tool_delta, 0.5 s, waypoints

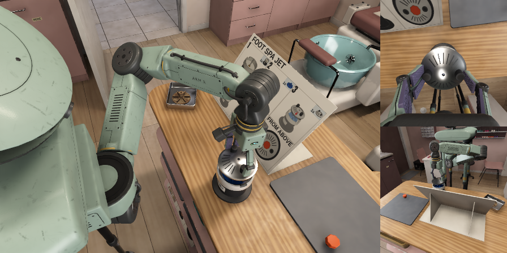R 138 588 387, 0 100 0, 27 0 -96, 85. Base. Camera 752, 0 76 65, 100 0 0

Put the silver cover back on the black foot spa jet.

R500500512500500499492 B499500500
